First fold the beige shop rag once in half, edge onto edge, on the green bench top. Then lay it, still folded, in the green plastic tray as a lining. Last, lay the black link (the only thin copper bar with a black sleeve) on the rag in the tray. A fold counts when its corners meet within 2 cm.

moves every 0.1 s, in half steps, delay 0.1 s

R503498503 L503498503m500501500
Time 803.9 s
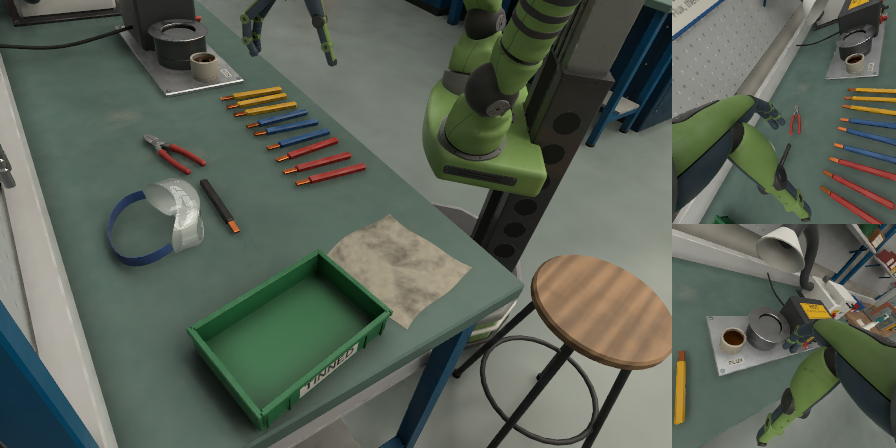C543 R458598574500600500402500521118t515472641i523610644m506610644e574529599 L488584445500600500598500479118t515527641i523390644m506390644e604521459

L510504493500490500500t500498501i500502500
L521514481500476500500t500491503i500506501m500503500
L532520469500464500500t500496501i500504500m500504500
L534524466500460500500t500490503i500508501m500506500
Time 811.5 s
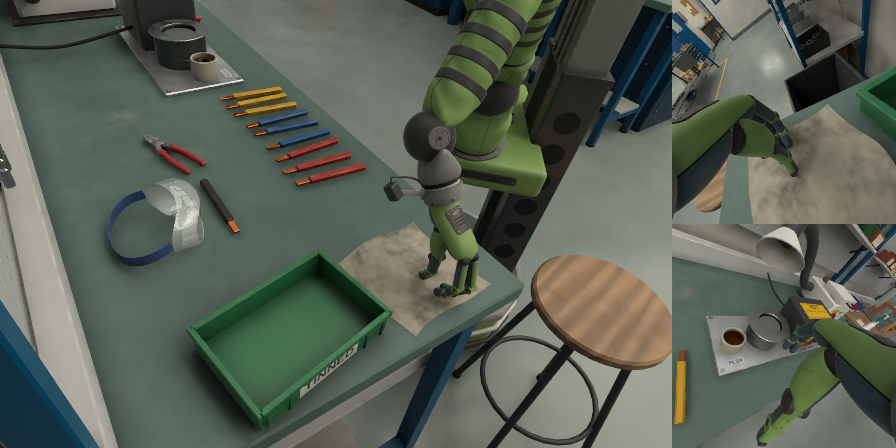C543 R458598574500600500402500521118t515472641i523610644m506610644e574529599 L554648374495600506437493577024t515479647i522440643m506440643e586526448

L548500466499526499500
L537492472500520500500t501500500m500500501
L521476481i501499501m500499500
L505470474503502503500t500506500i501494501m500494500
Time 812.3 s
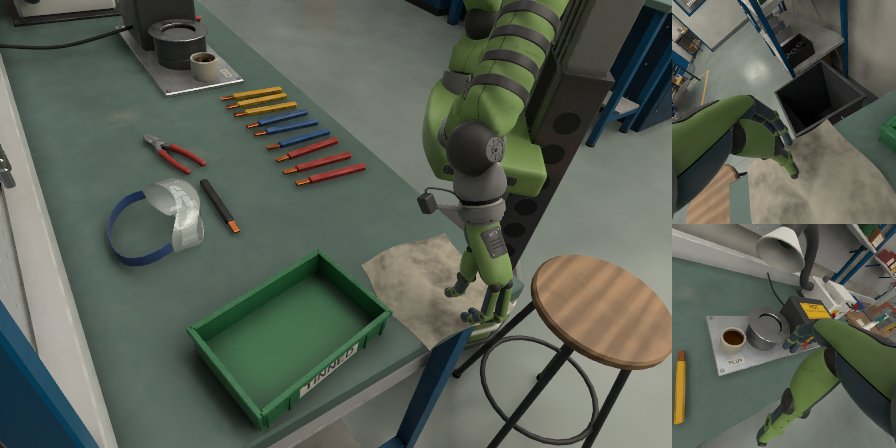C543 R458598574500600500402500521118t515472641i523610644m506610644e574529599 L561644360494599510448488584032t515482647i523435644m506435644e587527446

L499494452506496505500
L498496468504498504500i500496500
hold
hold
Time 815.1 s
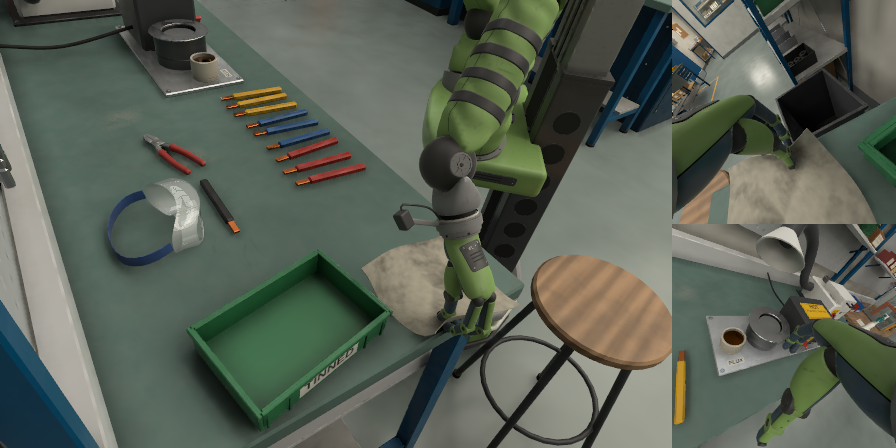C543 R458598574500600500402500521118t515472641i523610644m506610644e574529599 L556648355498600503446496584007t515468646i522449643m506445643e585531440

L501498501514500508500m500502500
L502498504t500497500m500502500
Lt500497500i500503499m500502500
L503498503501500501500t500496500
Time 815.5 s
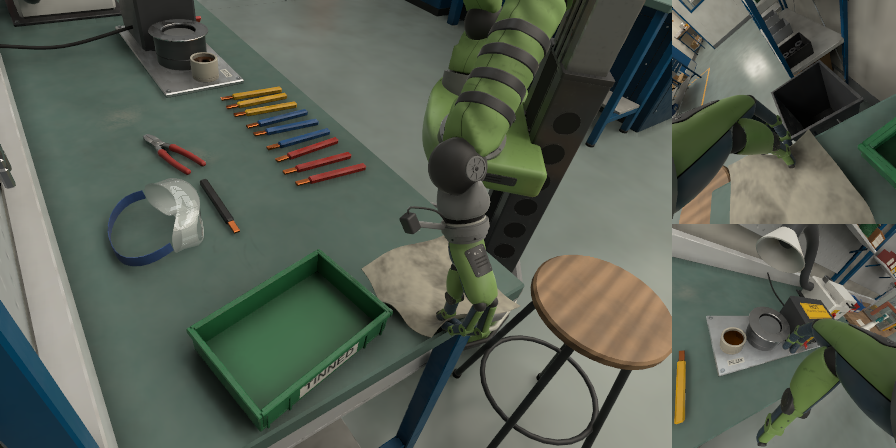C543 R458598574500600500402500521118t515472641i523610644m506610644e574529599 L555648356494599510446488583003t515467646i523450643m506447643e586531439

hold
hold
L501498501
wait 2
L496474504504502490500
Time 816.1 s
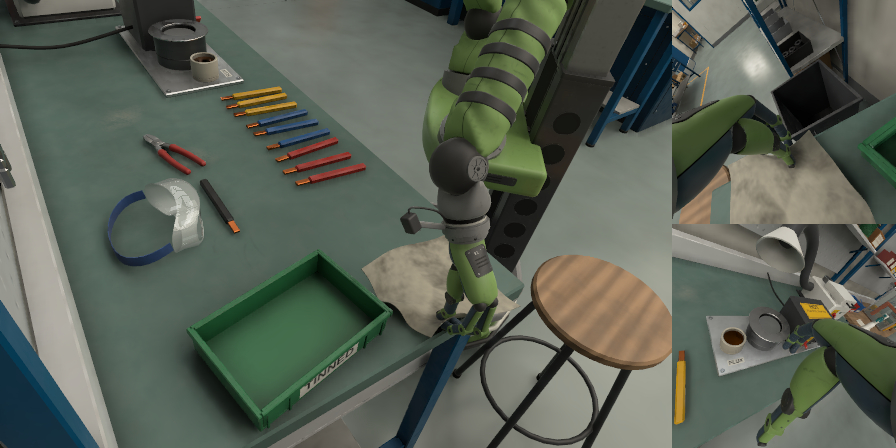C543 R458598574500600500402500521118t515472641i523610644m506610644e574529599 L555648356493599510446488583003t515467647i523450643m506448643e586531439

L492452509508502480500
L486450515496504475500
L486468520482504472500
L487482526471504473500
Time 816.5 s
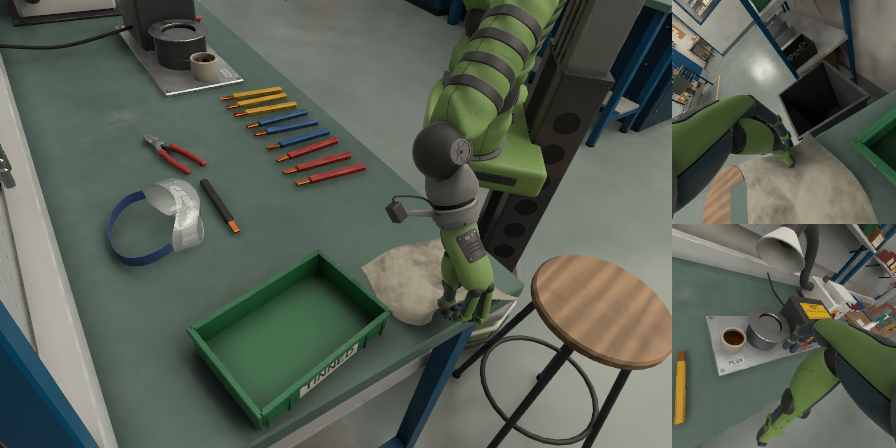C543 R458598574500600500402500521118t515472641i523610644m506610644e574529599 L554641358506599510446494584003t515467647i523450643m506448643e585531440

L484486529468504473500
L483488530467506474500
L481492532468506476500
L483494530468506476500
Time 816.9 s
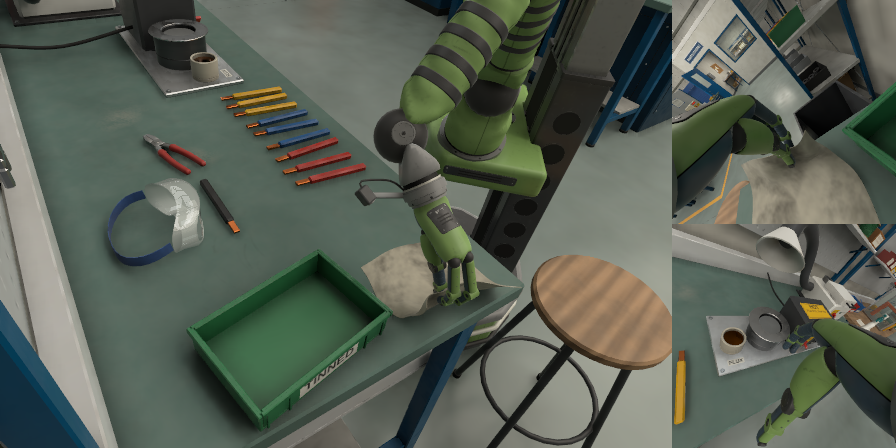C543 R458598574500600500402500521118t515472641i523610644m506610644e574529599 L552638362523597489450522584003t515466647i523450643m506448643e582530442

L483496530468506476500e481518477
L483498530467506474500
L485500530467506477500
L484500532467506477500
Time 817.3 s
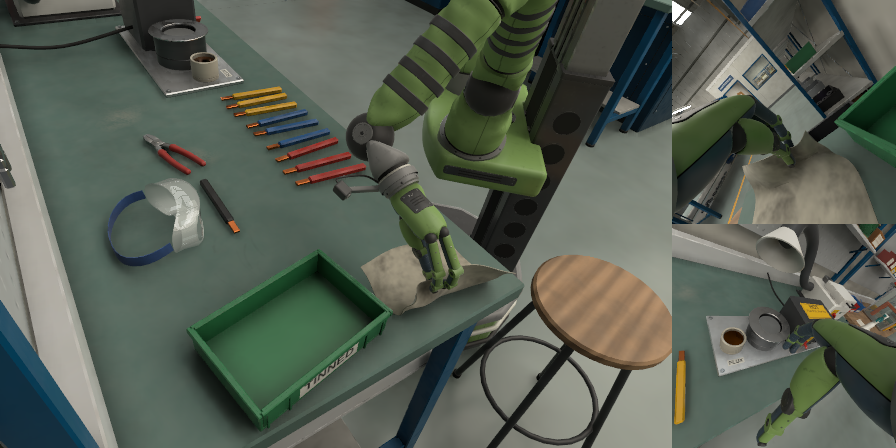C543 R458598574500600500402500521118t515472641i523610644m506610644e574529599 L549637366537587468459547578002t515466647i523450643m506448643e579532439

L481500535467506477500
L475504545471506481500m500502500
L468508558477504487500
L460520572483502498500
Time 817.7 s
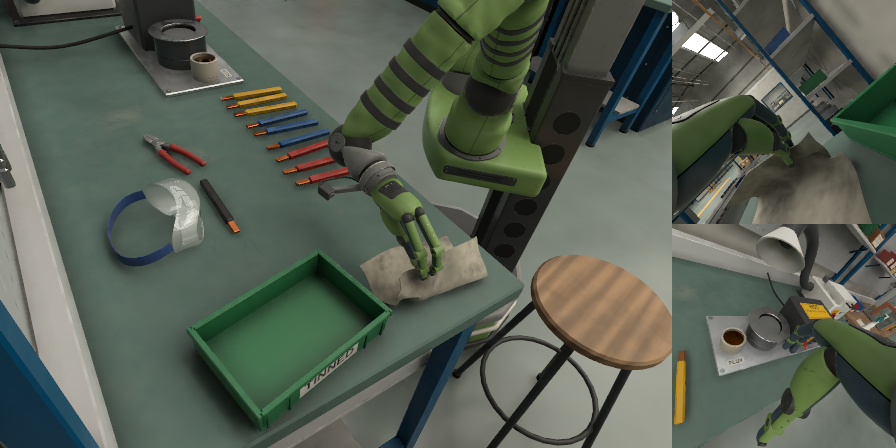C543 R458598574500600500402500521118t515472641i523610644m506610644e574529599 L545637372546573449470566568002t515466647i523450643m506448643e571538434

L456530579489500506500i499504499
L464538568491500513500
L476536549492500514500
L489524526
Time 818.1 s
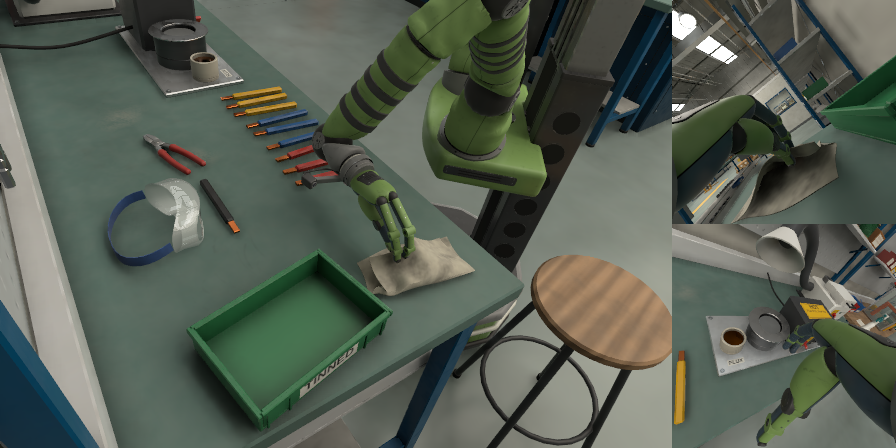C543 R458598574500600500402500521118t515472641i523610644m506610644e574529599 L537643385542570443467571563002t515467647i523450644m506449644e562545431

L498510511
hold
hold
hold
L500498508497510503500
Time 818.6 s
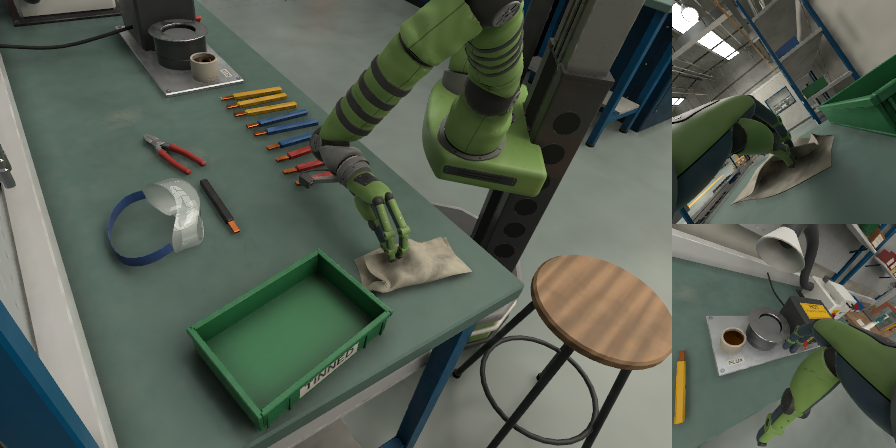C543 R458598574500600500402500521118t515472641i523610644m506610644e574528599 L536645387540571442465570562002t515467647i523451644m506449644e560547430

L498500517497520506500
L495500523496526507500
L494498521497526506500e510492504
L495498514
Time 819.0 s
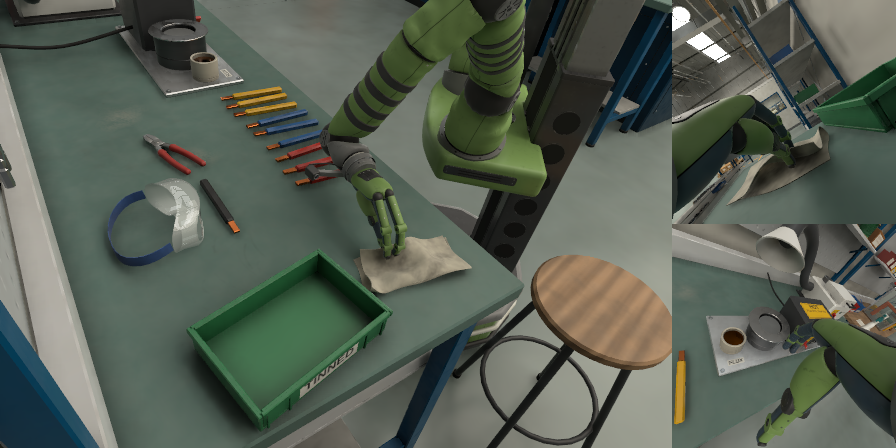C543 R458598574500600500402500521118t515472641i523610644m506610644e574529599 L534646390531571436471571564002t515467647i523450644m506449644e560546431

L499498507499508501500
hold
hold
hold
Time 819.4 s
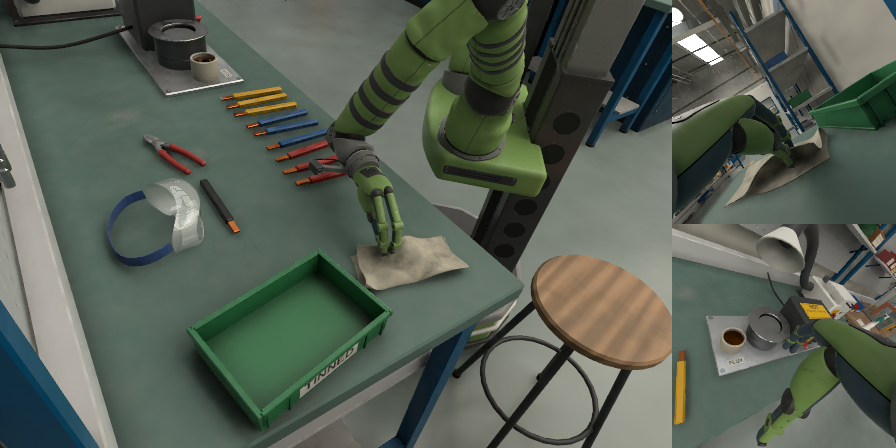C543 R458598574500600500402500521118t515472641i523610644m506610644e574529599 L533646391526571434474571565002t515467647i523450644m506449644e561545431

L503496500
L503494500t500498499i499501499m500500499
L503492500t500503500i500497500m500497500
L503490503t500505500i500496500
L500490508t500510500i501491500m500494500
L498488517i500493500m500495500
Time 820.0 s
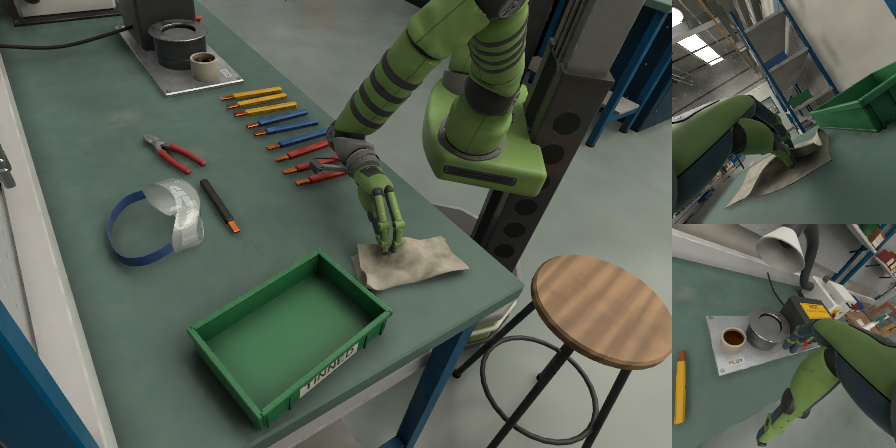C543 R458598574500600500402500521118t515472641i523610644m506610644e574529599 L533645391526571434474571565007t515469646i523448644m506446643e562544432

L492484529501498501500
L488478539504496504500t500502500
L488470536514490508500
L494464521524482512500
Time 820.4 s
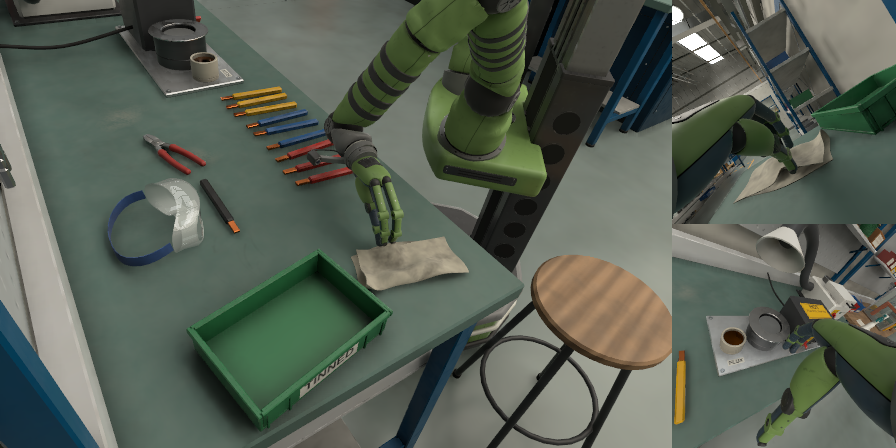C543 R458598574500600500402500521118t515472641i523610644m506610644e574529599 L532642395526571435472570566019t515475646i523441644m506441643e562543434

L499458507530478515500
L504460501532476516500t500502500i500499500m500499500
L508468494527474518500
L511476491520470519500t500503500i500498500m500497500
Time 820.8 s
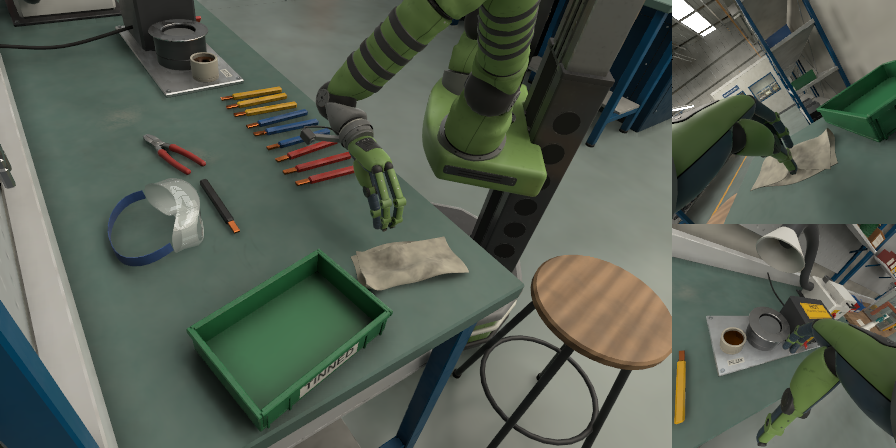C543 R458598574500600500402500521118t515472641i523610644m506610644e574529599 L531636399527584452458555572020t515476646i523441644m506441643e570534441

L515484487513466518500t500503500i500498500
L515488487509464517500t500503500i500498500m500497500
L517490485508462515500t500504500i500497500m500497500
L516492483508462515500i500497500
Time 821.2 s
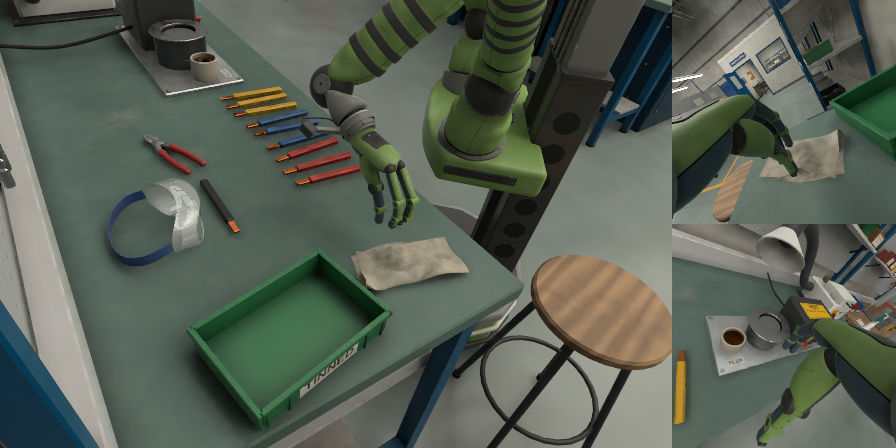C543 R458598574500600500402500521118t515472641i523610644m506610644e574529599 L533634397525591468437541566026t514479647i523439644m506438643e574531444

L521494481506462517500t500504500i500496500m500497500
L522496480506462517500
L522496480508460518500t500504500i500496500m500496500
L522496480509460517500
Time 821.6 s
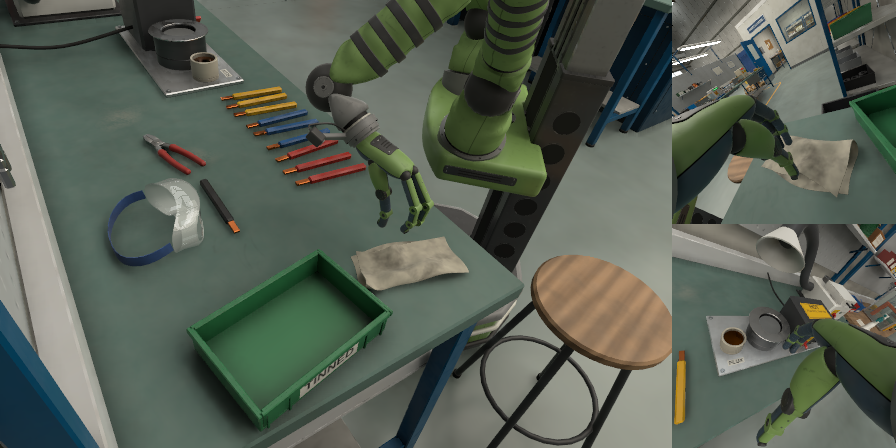C543 R458598574500600500402500521118t515472641i523610644m506610644e574529599 L536633394522595478419530550034t514483647i523435644m506435644e575531443

L525496479508462515500t501504500i500496500m500496500
L523496481508462515500
L525496479506462517500t500504499i500496500m500496500
L522496480506462517500
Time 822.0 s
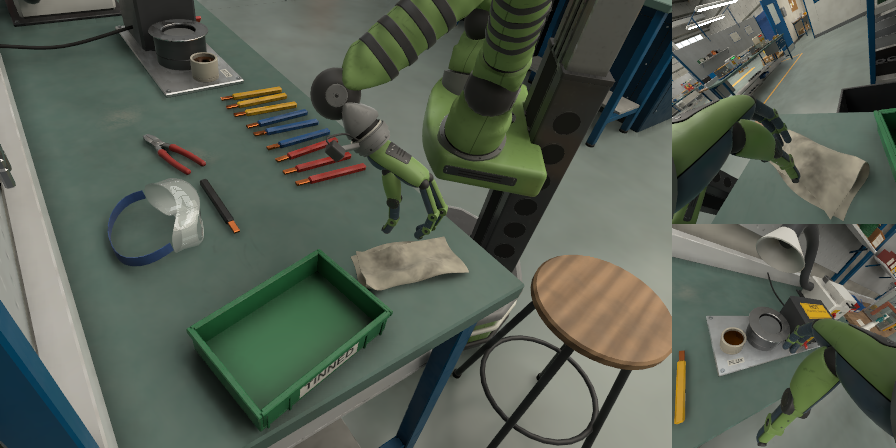C543 R458598574500600500402500521118t515472641i523610644m506610644e574529599 L540633390516598488406519528042t515488646i523430644m506431644e577531442

L525496479506462517500t500504499i500496500m500496500
L523496481509462517500t500504500i500498500m500498500
L525496479509462517500t500506499i500496500m500496500
L522496482508464515500
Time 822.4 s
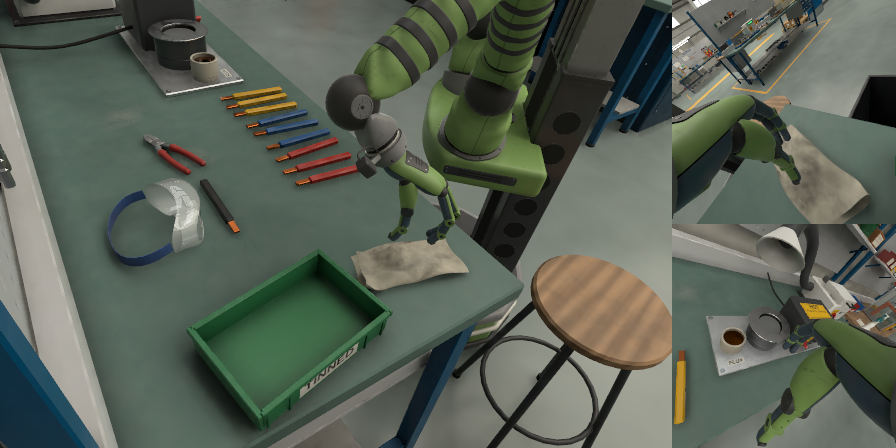C543 R458598574500600500402500521118t515472641i523610644m506610644e574529599 L543633387507600496400507503049t515490646i523426644m506426644e579531441

L517498488505476510500
Lt500502500
hold
hold
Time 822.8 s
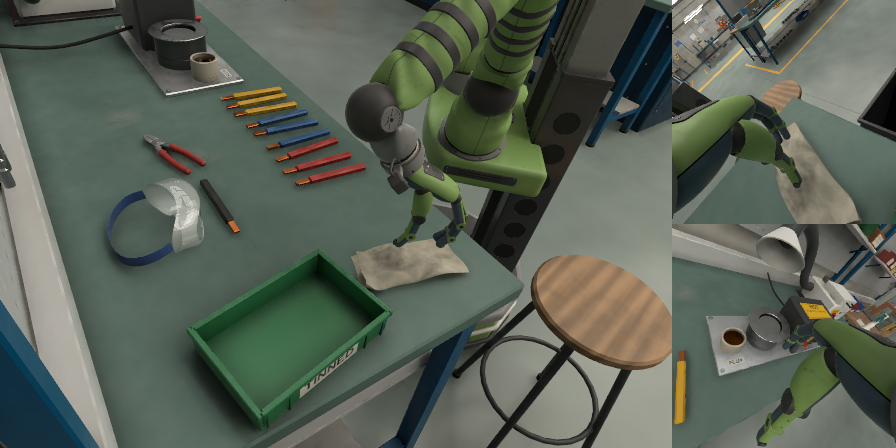C543 R458598574500600500402500521118t515472641i523610644m506610644e574529599 L545633384500600500401500486055t515494646i523424644m506424644e580532440

hold
L514520497500494503500e507508487
L524542492499488504500
L527552492499488504500
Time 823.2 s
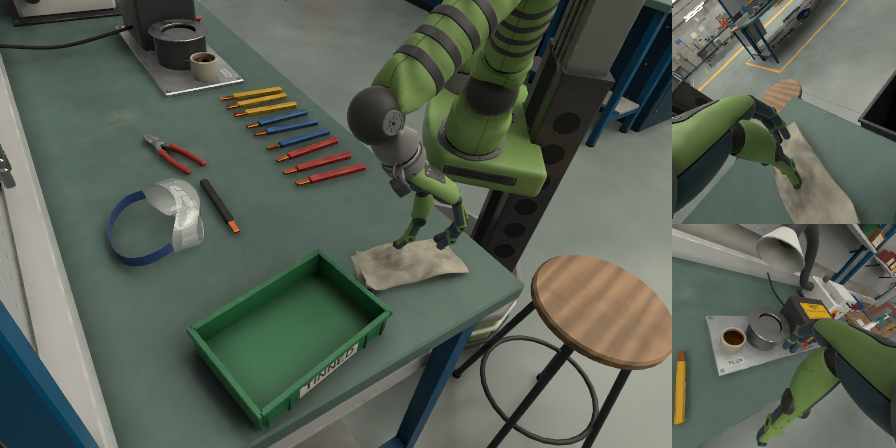C543 R458598574500600500402500521118t515472641i523610644m506610644e574529599 L547635384499600500401499484056t515495646i523424644m506424644e580532439

L517544497499492504500
L510536501
L504530504
L503528506
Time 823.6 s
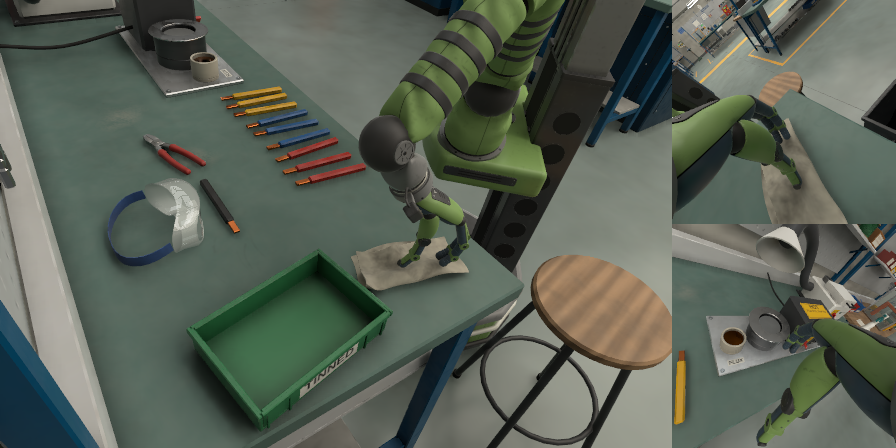C543 R458598574500600500402500521118t515472641i523610644m506610644e574529599 L549644383497600499402497479056t515495646i523424644m506424644e580534436

L502526504500502500500
L504516498500516500500
L507506496500530500500
L510500493500540500500
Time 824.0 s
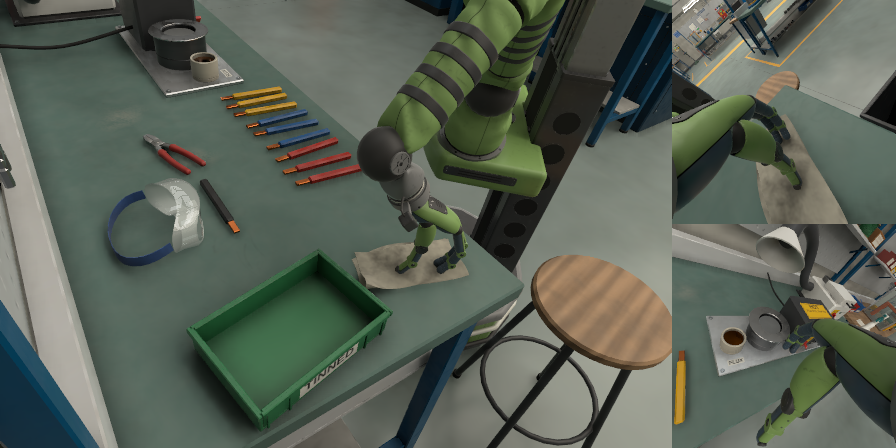C543 R458598574500600500402500521118t515472641i523610644m506610644e574529599 L549648383497600500401497485057t515495646i523424644m506424643e579536434

L508500491500542500500
L510500490500544500500t500499500
L510500490499544501500
L511500491499544501500t500498500
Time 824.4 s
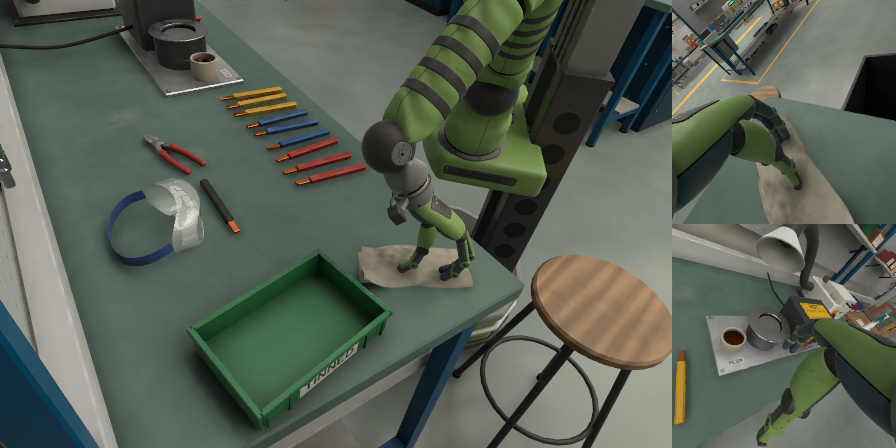C543 R458598574500600500402500521118t515472641i523610644m506610644e574529599 L551648381497600501401497513057t515496646i523424643m506424643e580533437

L510500493500544500500m500499501
L508500491500544500500i501500501
L508500491500544500500
L510502490500544500500
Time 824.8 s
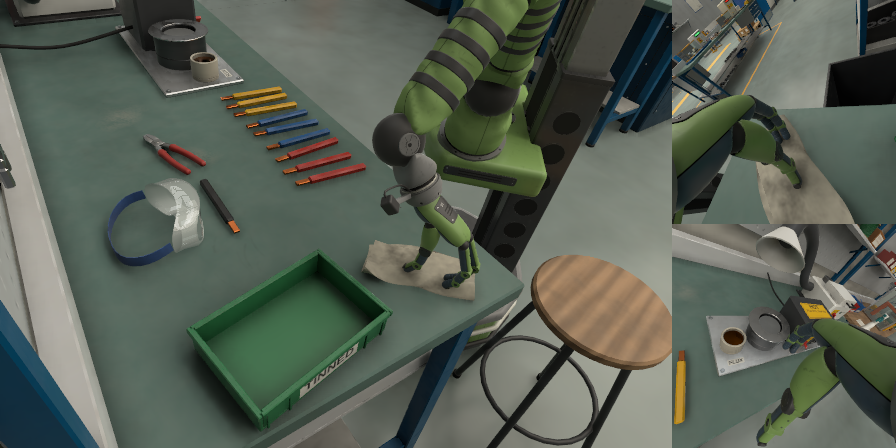C543 R458598574500600500402500521118t515472641i523610644m506610644e574529599 L552648379497600501408497540055t515494646i523424644m506424644e582530441

L510502490500544500500
L510502490499542501500i500499500
L511502491499542501500t499501500
L510502493500544500500i500498500
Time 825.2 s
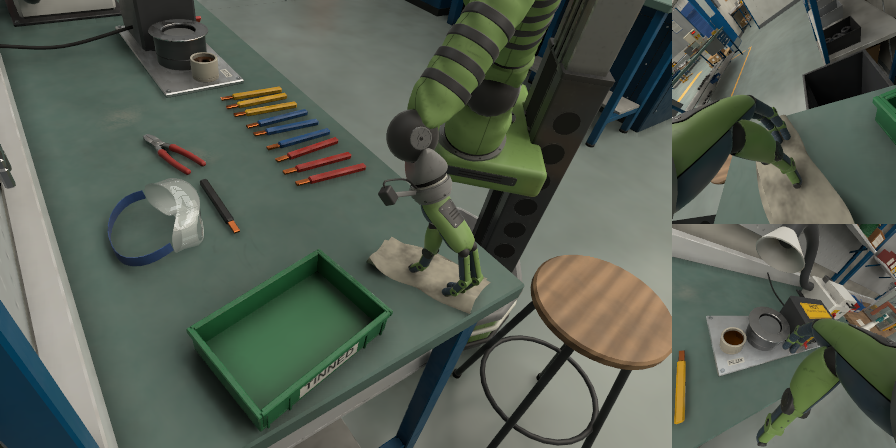C543 R458598574500600500402500521118t515472641i523610644m506610644e574529599 L553648377498600502423497564054t515494646i523425644m506424644e584528445

L510502493500544500500m500498500
L508502491500544500500
L510500490500544500500
L510500490500544500500
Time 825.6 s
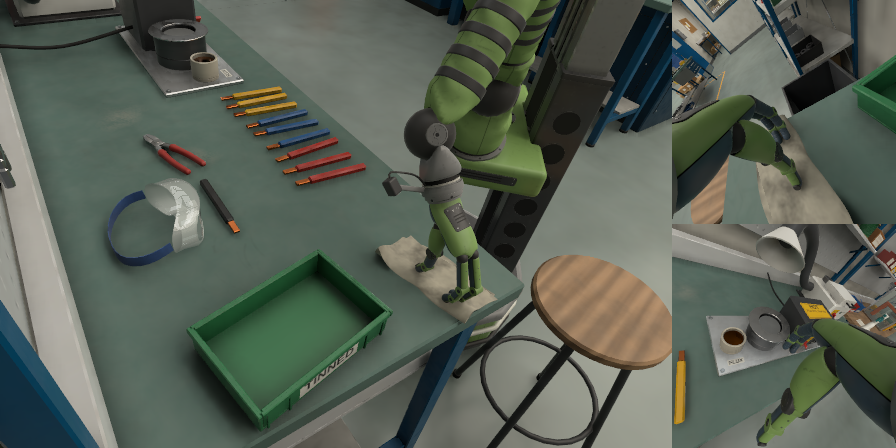C543 R458598574500600500402500521118t515472641i523610644m506610644e574529599 L554648375499600502444498583057t515496646i523424644m506424644e586526449

L510500493499540501500t500499500
L510500495500526503500
L506500500501512501500
L503502500500504500500t500499500
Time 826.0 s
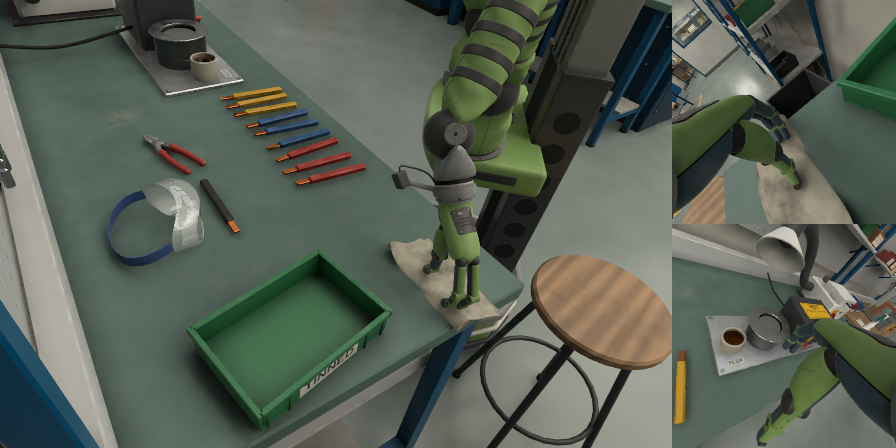C543 R458598574500600500402500521118t515472641i523610644m506610644e574529599 L556648374499600503464497593057t515495646i523424644m506423644e588524452

hold
Li501499501
hold
L507500496500498500500
L512502487500494500500
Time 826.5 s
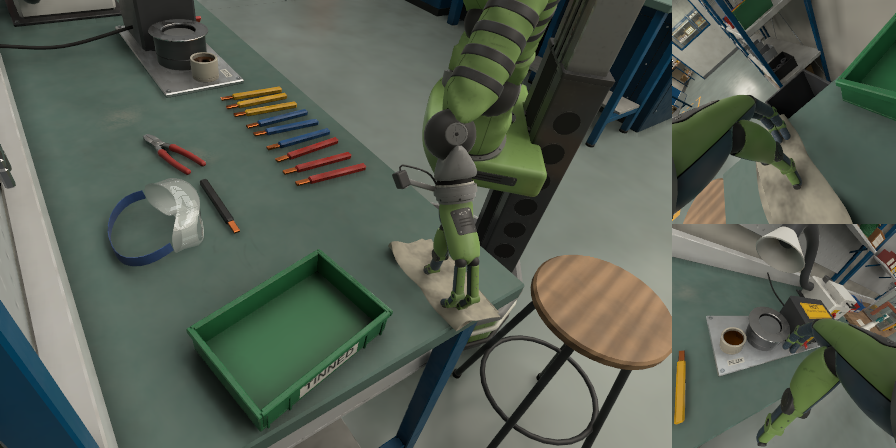C543 R458598574500600500402500521118t515472641i523610644m506610644e574529599 L556648373499600502465498594056t515495646i523424644m506423644e588524452

L515490484500492500500m500500501
L510472490i500498500m500501500
L511460488503494503500t500499500i500499500m500502500
L519462477507490504500i499501499
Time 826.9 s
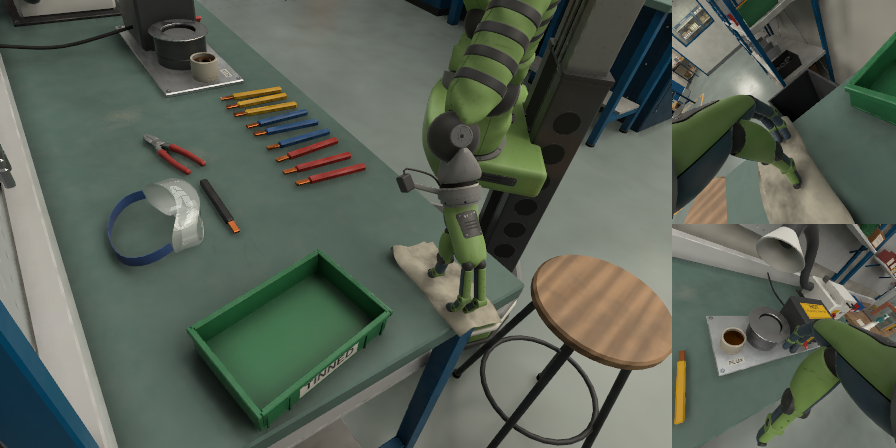C543 R458598574500600500402500521118t515472641i523610644m506610644e574529599 L557646371499600502461498592056t515494646i524423644m506423644e588524452

L533476459513486507500t500498500i499503499
L539490449514482508500t500499500m500501500
L539496446516480509500t500498501i500501500
L537496452514482508500t500501500i500501500m500501500
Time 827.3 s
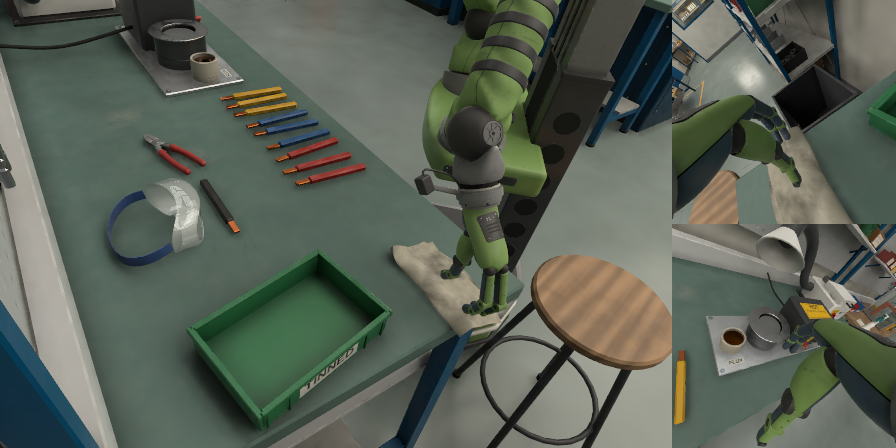C543 R458598574500600500402500521118t515472641i523610644m506610644e574529599 L562642365495599509454490588052t515492646i523425643m506424644e588524451

L527496465510486507500t500501500m500501500
L516496483
hold
hold
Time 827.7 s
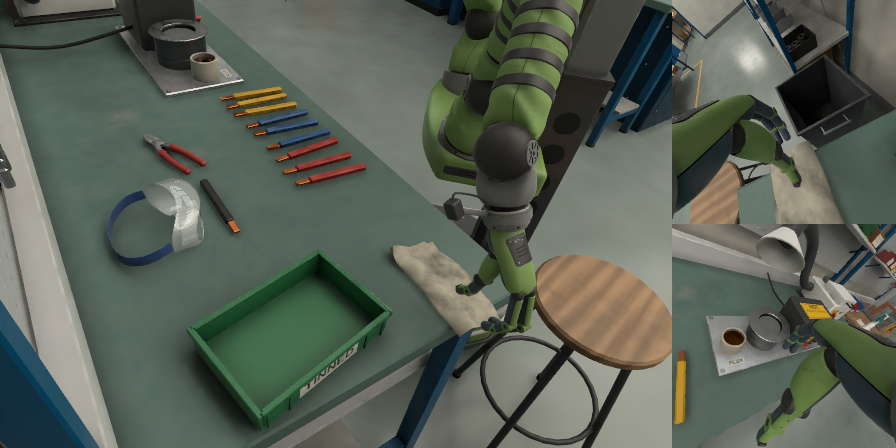C543 R458598574500600500402500521118t515472641i523610644m506610644e574529599 L566641358489598516446481582052t515493646i523426643m506426644e588527446

L506514497513500507500t500501500i500499501m500499500
L510530493526500516500t500502500i500498501m500498500e508524453
L511540488533500523500i500498500e515536437
L510538490533500523500m500499500
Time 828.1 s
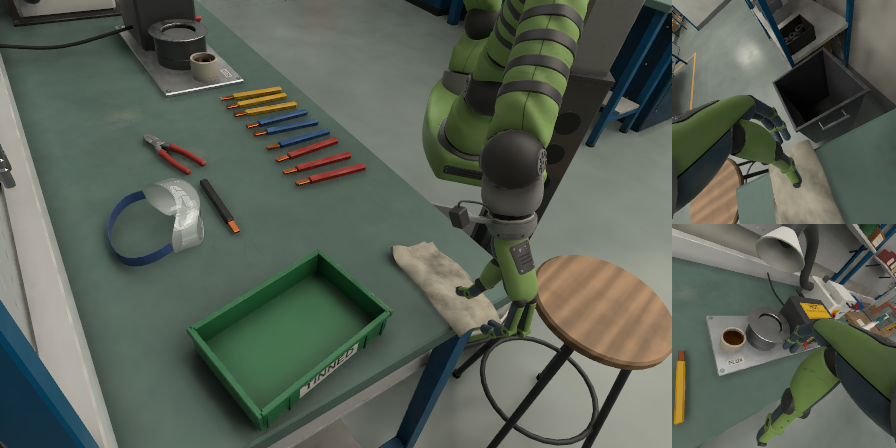C543 R458598574500600500402500521118t515472641i523610644m506610644e574529599 L567644358485596523447473580054t515493646i523425644m506425644e588529442

L504530493530500523500
L504524496526500519500t500498500i500503500m500503500
L503514500522500515500t500499500i500501500m500501500
L501508501519500512500t500495500i500504499m500502499
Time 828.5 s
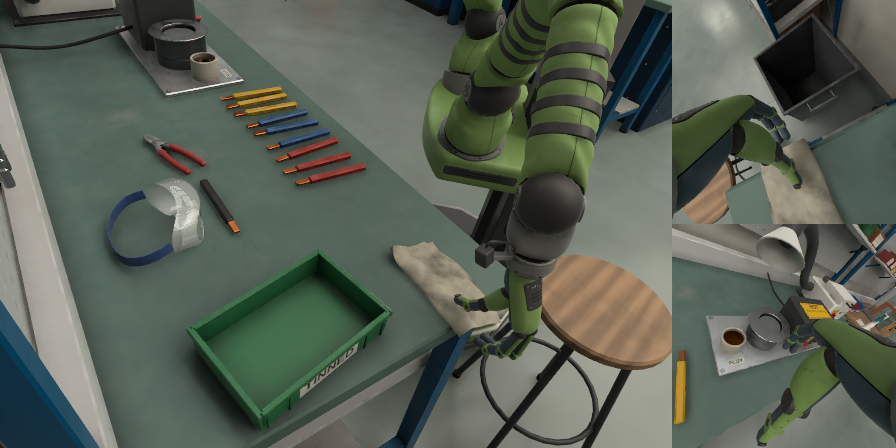C543 R458598574500600500402500521118t515472641i523610644m506610644e574529599 L567650357472586542453450572055t515494646i523424644m506424644e592536431

L500502503514500511500t500497500i500504500m500504500
L500500503514500511500t500496500i500504500m500505500
L500500506514500511500t500495500i500504500
L500500506514500511500t500495500i500504500m500505500
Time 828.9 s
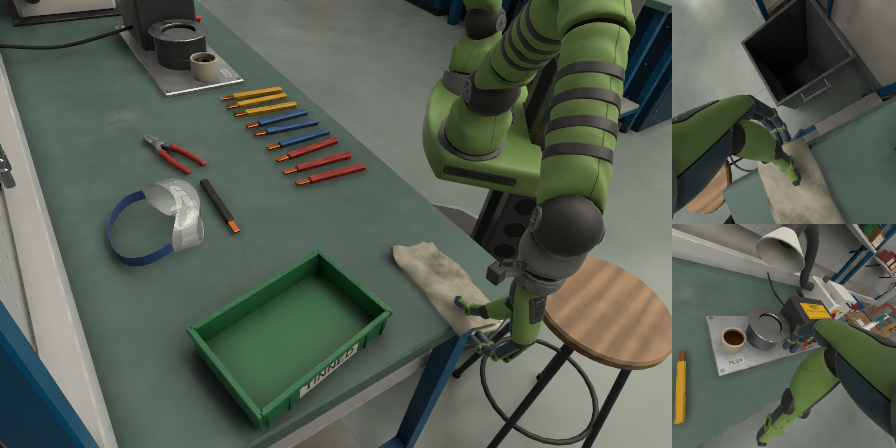C543 R458598574500600500402500521118t515472641i523610644m506610644e574529599 L566651358466579551457439566046t515490646i523429644m506429644e594540426

L500498506514500511500t500495500i500504500m500505500
L500498506512500508500t500495500i500504500m500505500
L502494504499500499500t500495500i500504500m500505500
L500488506483500489500t500495500i500504500m500505500
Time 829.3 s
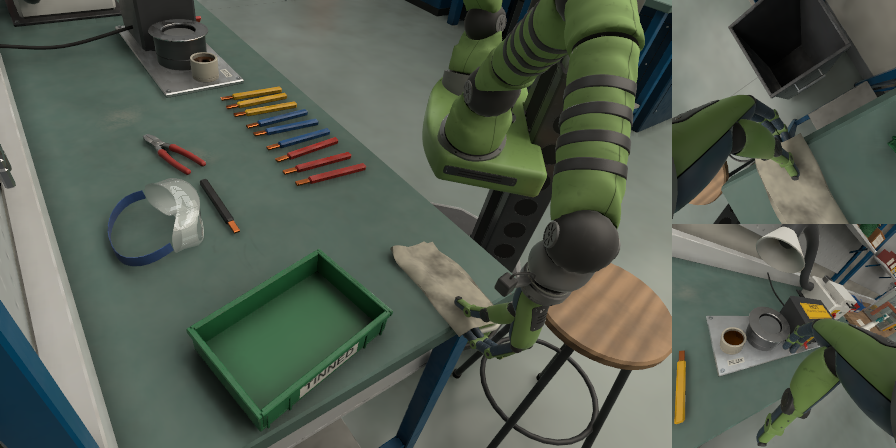C543 R458598574500600500402500521118t515472641i523610644m506610644e574529599 L566651359462571558461430560034t515483647i523434643m506435644e595543423

L499484507473500482500t500495500i500504500m500505500
L499484507470500480500t500495500i500504500m500505500
L499486504477500484500t500495500i500504500m500505500
L501488501t500495500i500504500m500505500
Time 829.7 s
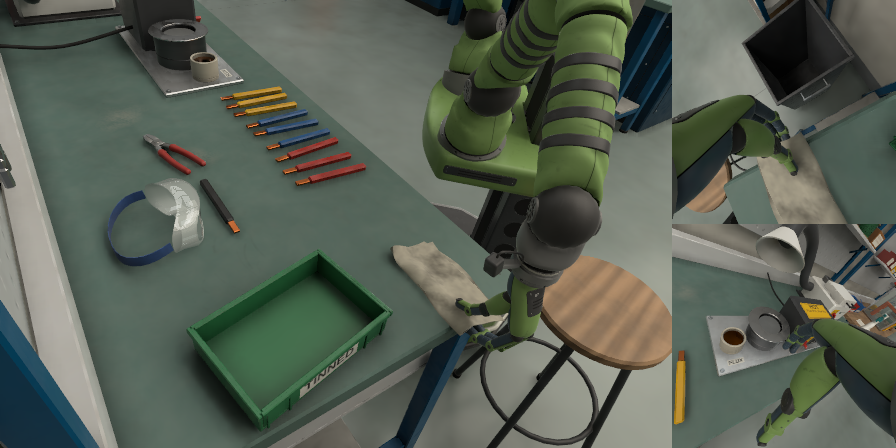C543 R458598574500600500402500521118t515472641i523610644m506610644e574529599 L566649359469582548455443569022t515477647i523439643m506441644e592537430

L503494497501500501500t499496500i500504501m500504500
L506498497513500509500t499496500i500504501m500505500
L505500494520500514500t500496499i500505500
L507498496522500515500i500506500m500501500
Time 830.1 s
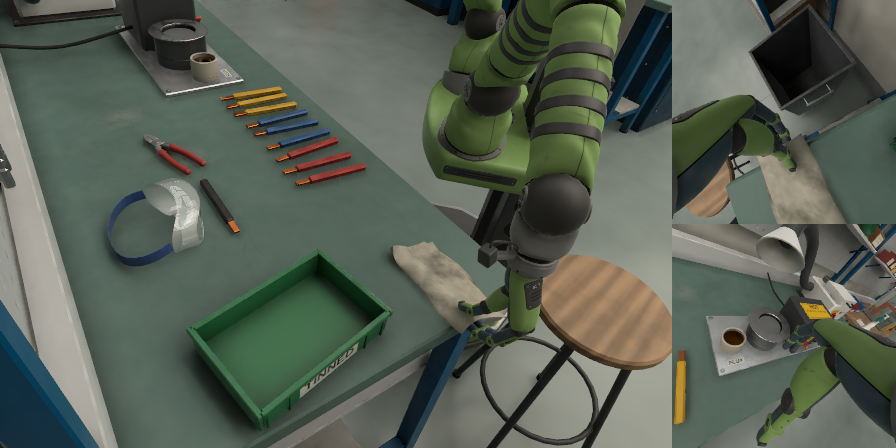C543 R458598574500600500402500521118t515472641i523610644m506610644e574529599 L566648358470583546454445570012t515472647i523444644m506446644e592536431

L507500496522500515500t500496499i500506499m500500499
L506500497520500514500t500495499i500506499
L504500498513500509500t500495499i500501499
Lt500495499
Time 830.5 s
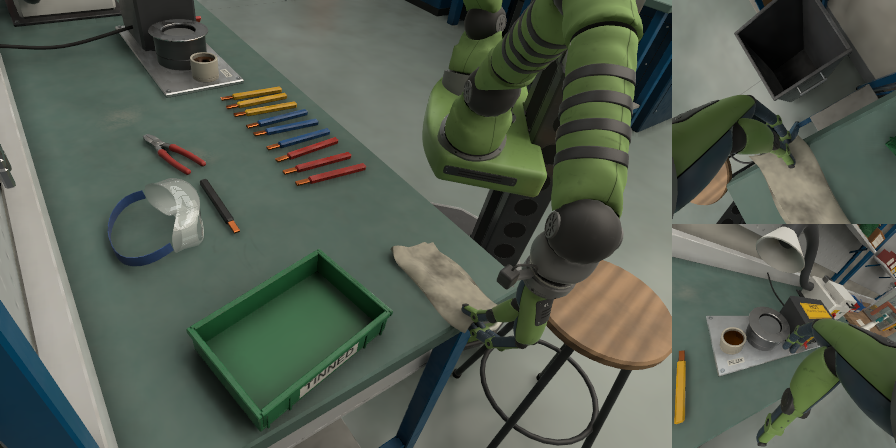C543 R458598574500600500402500521118t515472641i523610644m506610644e574529599 L566648358463573557460432561004t515467646i524448644m506446644e595542424

Lt500497500i499503499m500502499
L501498501t500494500i499507498m500503499
Lt500493500m500504499
hold
hold
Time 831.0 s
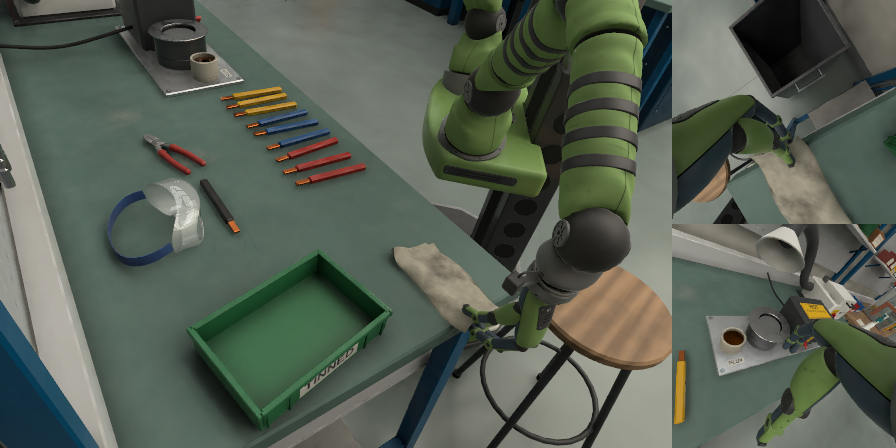C543 R458598574500600500402500521118t515472641i523610644m506610644e574529599 L566648358461571559461429559003t515466646i524450644m506446644e595543423

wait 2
L499484507490500493500
L495470511478500485500
L492458517470500480500
L492458517468500481500
